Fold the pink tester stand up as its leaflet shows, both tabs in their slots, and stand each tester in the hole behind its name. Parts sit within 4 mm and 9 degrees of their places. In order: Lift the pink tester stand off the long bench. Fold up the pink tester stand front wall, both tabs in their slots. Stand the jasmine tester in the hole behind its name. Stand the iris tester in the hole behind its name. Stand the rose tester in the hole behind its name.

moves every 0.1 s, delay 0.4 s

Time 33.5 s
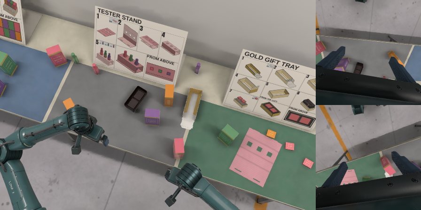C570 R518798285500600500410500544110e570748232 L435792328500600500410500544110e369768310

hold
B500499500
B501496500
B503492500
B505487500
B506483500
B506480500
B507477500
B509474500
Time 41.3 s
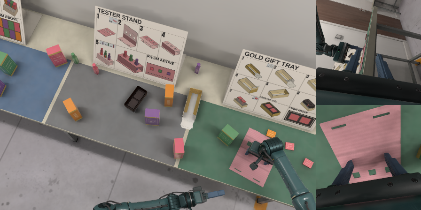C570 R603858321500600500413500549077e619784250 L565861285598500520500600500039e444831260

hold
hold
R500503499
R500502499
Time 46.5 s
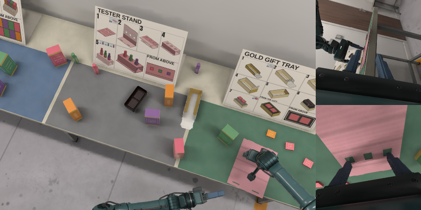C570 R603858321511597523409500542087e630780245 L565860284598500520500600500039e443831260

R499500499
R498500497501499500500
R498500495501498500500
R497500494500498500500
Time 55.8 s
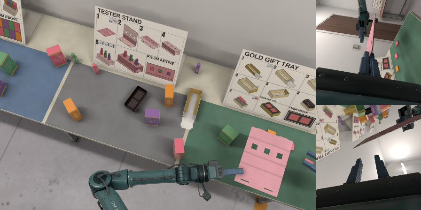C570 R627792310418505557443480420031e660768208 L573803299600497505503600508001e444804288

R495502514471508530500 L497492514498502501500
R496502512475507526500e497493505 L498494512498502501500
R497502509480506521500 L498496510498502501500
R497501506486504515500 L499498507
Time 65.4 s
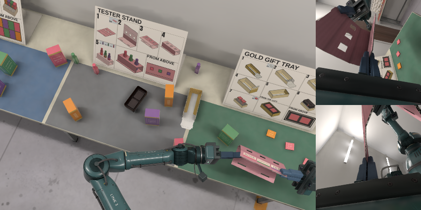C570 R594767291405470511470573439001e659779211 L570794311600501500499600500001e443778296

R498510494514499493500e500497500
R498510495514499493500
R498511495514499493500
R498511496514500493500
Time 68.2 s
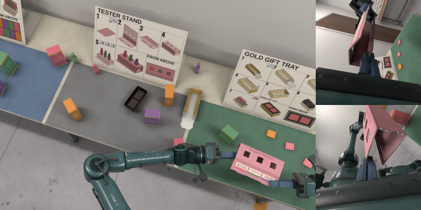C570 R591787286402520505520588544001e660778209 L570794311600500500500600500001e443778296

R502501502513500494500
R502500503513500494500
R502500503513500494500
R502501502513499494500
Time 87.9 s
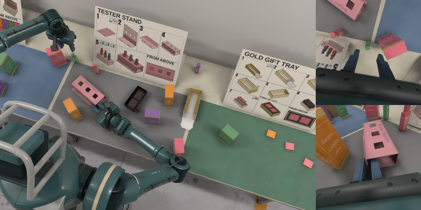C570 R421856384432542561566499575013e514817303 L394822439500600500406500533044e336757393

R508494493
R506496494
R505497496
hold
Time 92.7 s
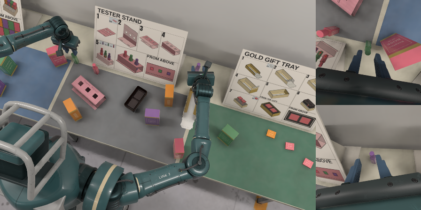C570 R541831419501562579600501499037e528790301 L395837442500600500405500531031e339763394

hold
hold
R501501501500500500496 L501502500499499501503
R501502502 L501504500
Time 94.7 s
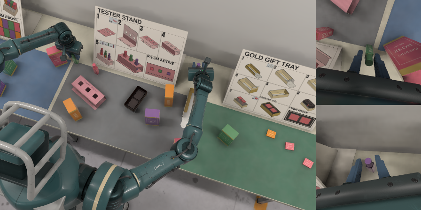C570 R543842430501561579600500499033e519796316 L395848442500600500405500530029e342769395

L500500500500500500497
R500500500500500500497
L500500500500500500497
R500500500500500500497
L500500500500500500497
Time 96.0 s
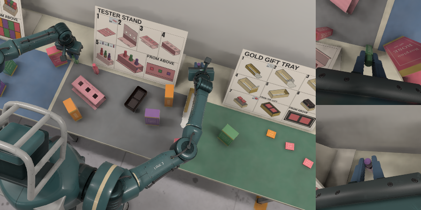C570 R543843430501561579600500499018e518797316 L395848442500600500405500530018e342770395

R500500500500500500497 L500500500500500500497
R501500500500500500497 L500500500500500500497
R500500500500500500497 L500500500500500500497
R500500500500500500497 L500500500500500500497
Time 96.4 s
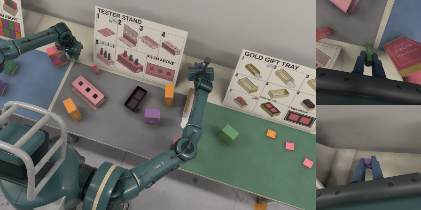C570 R543843430501561579600500499015e518797316 L395848442500600500405500530017e342770395

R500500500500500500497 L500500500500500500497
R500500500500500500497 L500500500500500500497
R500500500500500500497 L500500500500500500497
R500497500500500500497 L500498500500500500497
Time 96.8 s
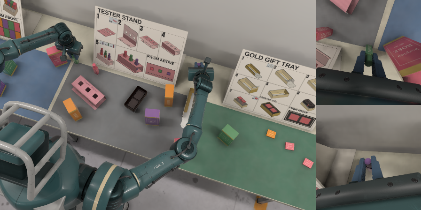C570 R543843430501561579600500499015e518797316 L395848442500600500405500530017e342770395

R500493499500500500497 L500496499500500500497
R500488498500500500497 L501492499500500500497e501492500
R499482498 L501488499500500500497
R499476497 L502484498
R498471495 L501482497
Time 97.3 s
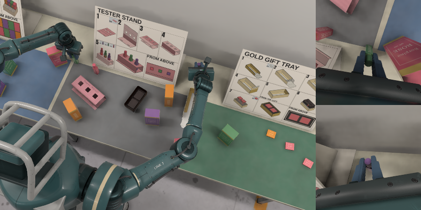C570 R543842430501561579600500499015e518797316 L395847442500600500405500530017e342770395

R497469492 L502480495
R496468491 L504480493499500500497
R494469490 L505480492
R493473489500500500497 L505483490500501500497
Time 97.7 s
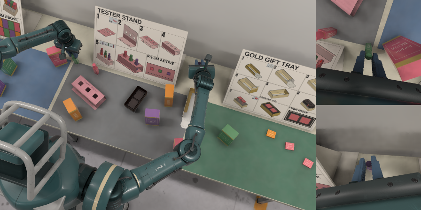C570 R543833429501561579600500498015e521793314 L396842441500600500405500530016e341766395

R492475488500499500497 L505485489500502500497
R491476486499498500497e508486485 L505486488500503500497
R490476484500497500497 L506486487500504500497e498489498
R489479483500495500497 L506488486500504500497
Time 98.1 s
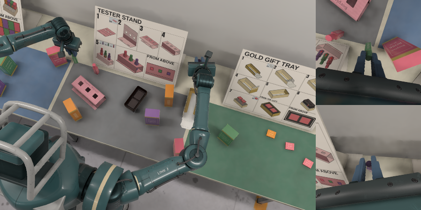C570 R541819424502561579600500498015e526786308 L398833438500600499405500531015e340762394

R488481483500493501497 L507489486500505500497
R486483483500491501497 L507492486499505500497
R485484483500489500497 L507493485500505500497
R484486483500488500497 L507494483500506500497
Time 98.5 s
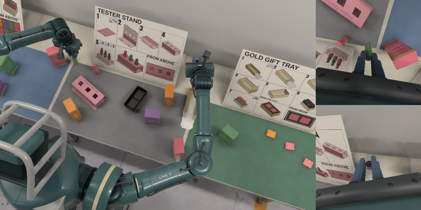C570 R536809418499562579600499502015e529781301 L400827432500600500406500535015e338758393

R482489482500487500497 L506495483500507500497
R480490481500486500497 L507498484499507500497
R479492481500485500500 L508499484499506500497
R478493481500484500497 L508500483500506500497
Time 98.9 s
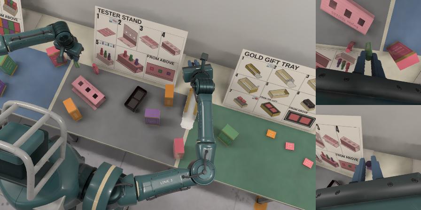C570 R530801410488562578599500516015e532778294 L403823426500600500410500543015e337755393

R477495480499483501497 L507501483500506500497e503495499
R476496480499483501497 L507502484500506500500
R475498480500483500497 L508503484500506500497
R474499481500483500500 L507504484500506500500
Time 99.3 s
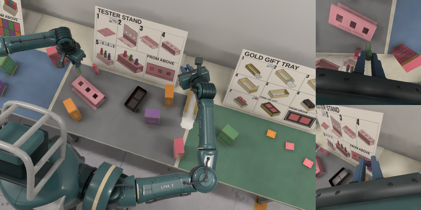C570 R521797402471562573593499537015e533778288 L406822418500600499414500551015e337754392

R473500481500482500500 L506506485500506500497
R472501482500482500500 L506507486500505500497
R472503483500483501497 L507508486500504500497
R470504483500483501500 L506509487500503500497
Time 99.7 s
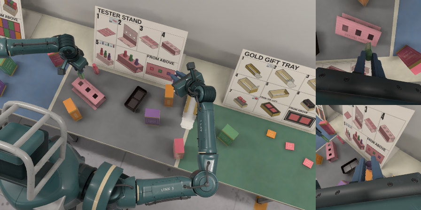C570 R510796393453562563580500560015e533779285 L410823411500600500420500559015e339752392

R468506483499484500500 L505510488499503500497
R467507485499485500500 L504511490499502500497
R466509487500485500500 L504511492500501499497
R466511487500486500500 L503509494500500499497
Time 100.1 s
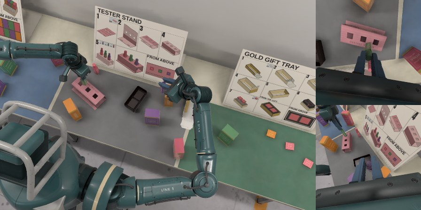C570 R498797385438561549562500579015e533780285 L412827405499600500424500565015e340753393

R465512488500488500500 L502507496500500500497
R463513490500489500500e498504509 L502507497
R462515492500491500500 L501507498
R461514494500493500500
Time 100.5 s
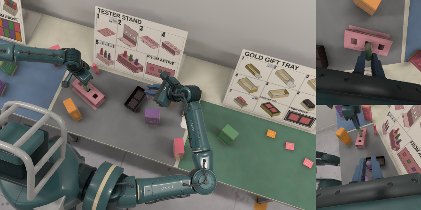C570 R483800378428562533542500591015e532782287 L414831401500600500426500567015e342755393

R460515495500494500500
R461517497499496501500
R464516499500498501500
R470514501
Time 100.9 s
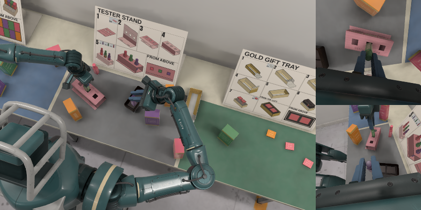C570 R466806374424562522527500596015e531784291 L415832400500600500426499567015e343755394

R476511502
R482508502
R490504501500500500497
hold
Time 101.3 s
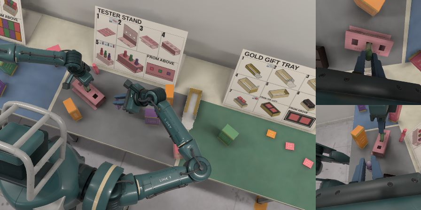C570 R449813373423561517522500598015e529789297 L415832400500600500426499567015e343756394

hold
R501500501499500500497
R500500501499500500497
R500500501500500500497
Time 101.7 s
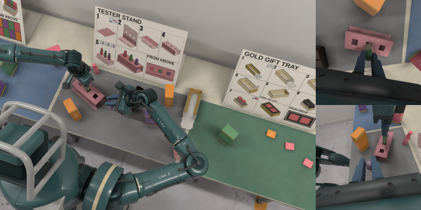C570 R443816373423561518522500598015e527791302 L415832400500600500426499567015e343756394

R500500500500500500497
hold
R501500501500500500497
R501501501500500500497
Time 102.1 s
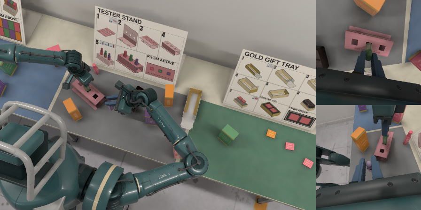C570 R443816373423561517522500598015e527791302 L415832400500600500426499567015e343756394

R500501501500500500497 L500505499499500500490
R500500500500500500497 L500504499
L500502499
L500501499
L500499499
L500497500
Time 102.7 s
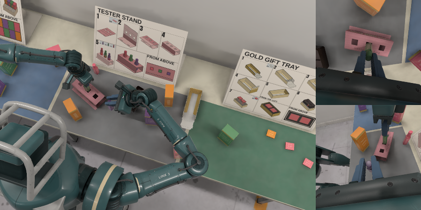C570 R443816373423562517522500598015e527791302 L415832400500600501426499567015e343756394

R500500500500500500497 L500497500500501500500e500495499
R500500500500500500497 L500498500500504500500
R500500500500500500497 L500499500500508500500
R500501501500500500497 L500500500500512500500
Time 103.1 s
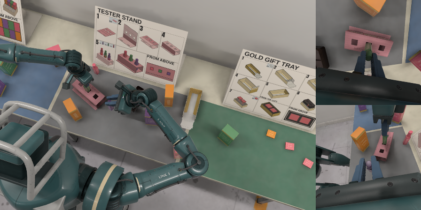C570 R443816373423562517522500598015e527791302 L415832400500600500426500567015e343756393

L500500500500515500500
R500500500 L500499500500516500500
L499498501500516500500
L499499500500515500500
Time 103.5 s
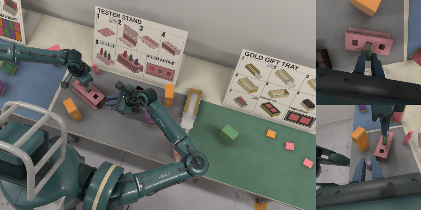C570 R443816373423562517522500598015e527791302 L415831400500600500432500573015e343755393

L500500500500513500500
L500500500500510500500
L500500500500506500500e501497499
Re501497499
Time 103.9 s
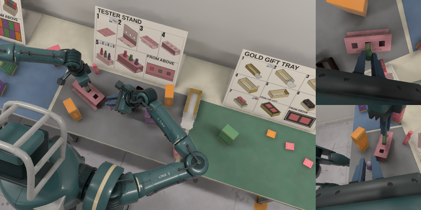C570 R443816373423562517522500598015e527791302 L414830400500600500452500588015e342756393

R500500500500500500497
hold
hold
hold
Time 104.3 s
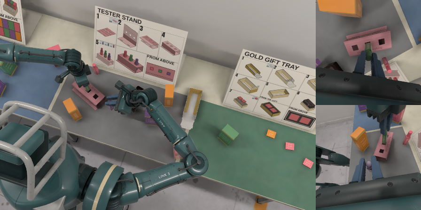C570 R443816373423562517522500598015e527791302 L414830400500600500463500593015e342756393

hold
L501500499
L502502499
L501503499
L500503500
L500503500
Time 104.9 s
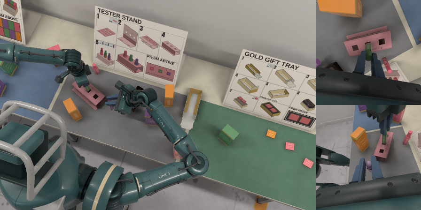C570 R443816373423562517522500598015e527790302 L414830400500600500463500593015e343755393

L500504500
L500504500
L500504500
hold
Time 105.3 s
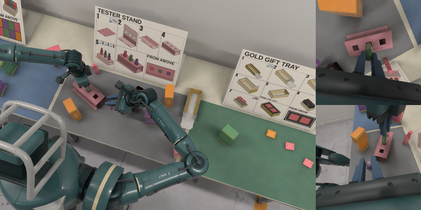C570 R443816373423562517522500598015e527790302 L415831399500600500463500593015e343755394

hold
hold
L500503500
L499507500
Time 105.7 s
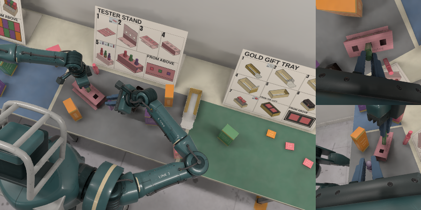C570 R443816373423562517522500598015e527790302 L415833399500600500463500593015e343756394

L499510500
L500510500
L500510500
L500510500
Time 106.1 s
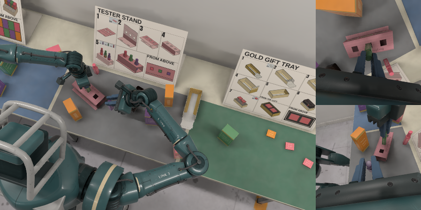C570 R443816373423562517522500598015e527790302 L415834399500600500463500593015e344757394

L500509500
L500508500
L500506500
L500504500
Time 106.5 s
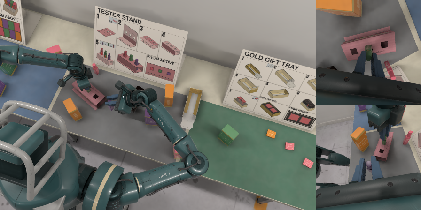C570 R443816373423562517522500598015e527790302 L415839399500600500463500593015e344759394

L500503500
hold
L500501501
hold
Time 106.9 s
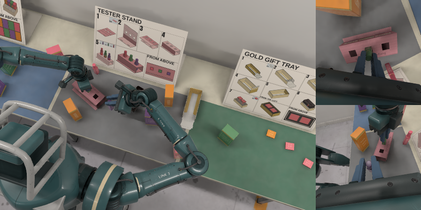C570 R443816373423562517522500598015e527790302 L415842399500600500463500593015e345761395

hold
hold
L500501500501500500516
hold
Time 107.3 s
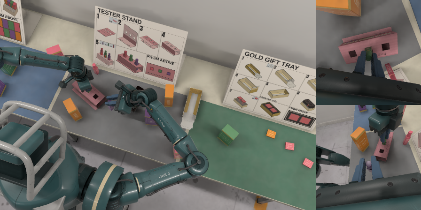C570 R443816373423562517522500598015e527790302 L415842399500600500463500593015e345761395

R500500500500500500497
R500500500500500500497
hold
R500500500500500500497
R500500500500500500497
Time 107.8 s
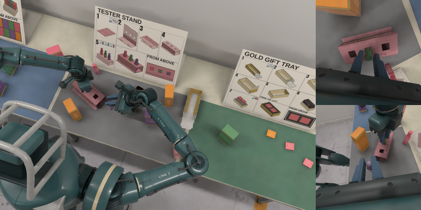C570 R443816373423562517522500598015e527790302 L415843399500600500463500593030e345761395

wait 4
R500500500500500500490 L500497500
L500493500
L500488500
L500485501
L501483503499501500500
L501482504
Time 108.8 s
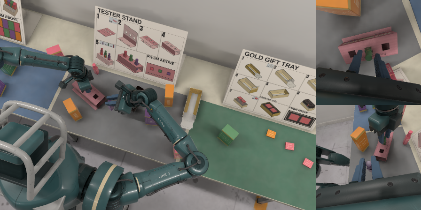C570 R443816373423562517522500598015e527790302 L415842399500600500463500593031e345761395

L501482506500503500500
L500483507500506500500
L501485508500508500500
L501487509500510500500e501493498
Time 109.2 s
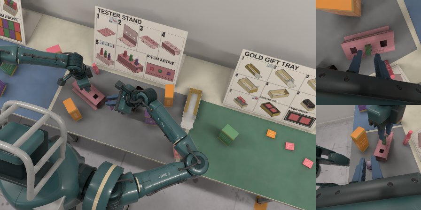C570 R443816373423562517522500598014e527790302 L415836400500600500464500593031e344759394

L502490510500512500500
L502491511500514500500
R499499501 L501492511500516500500
R497500502 L501494512500517500500
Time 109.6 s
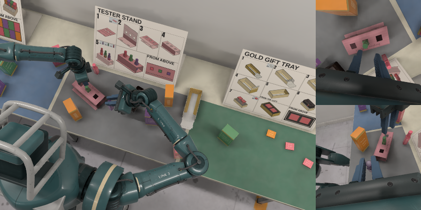C570 R443816373423562517522500598014e527790302 L415828403500600500471500596031e343756394

R494501504 L502496514500517500500
R492501507 L503497514500517500500
R490501509500501500500 L503498515501517500500
R487501510500501499500 L503499515501516500500e506500500
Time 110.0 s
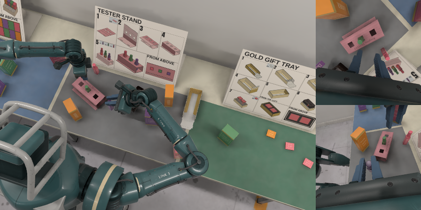C570 R443816373423562517522500598014e527790302 L416824408500600499492501600031e344755393

R485501512 L503499515500516500500
R484502513 L503499514500515500500
R484503514499501500500 L503501514500513500500
R485503515 L504503514500512500500
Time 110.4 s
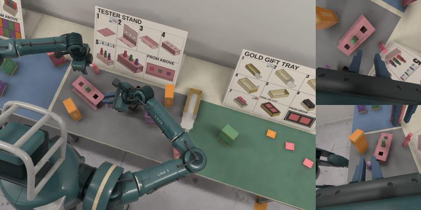C570 R439816376423562517522500597014e525791306 L417822414500600500518500598031e346757394

R486504515500501499500 L504503513500510500500
R486505514 L504502512500507500500
R486505512e489498515 L504501510501504499500
R487506511 L504502509
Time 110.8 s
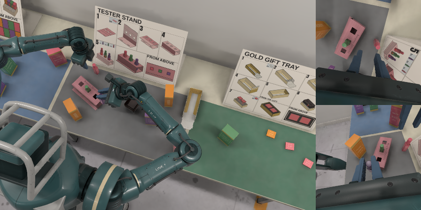C570 R432817382424563517523501597014e521792314 L418822420500600499540501592031e349758394

R489506510499501499500 L503502506500501500500
R491506508 L502501504
R493505506 L501500502
R495505504
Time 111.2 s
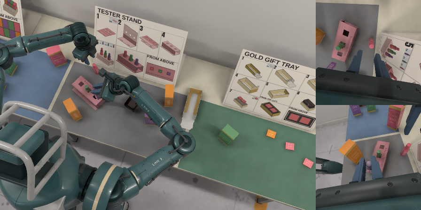C570 R426819388425563518524501597014e516792321 L420823426500600500550500586031e352760395

R497504502
R499503502
hold
hold
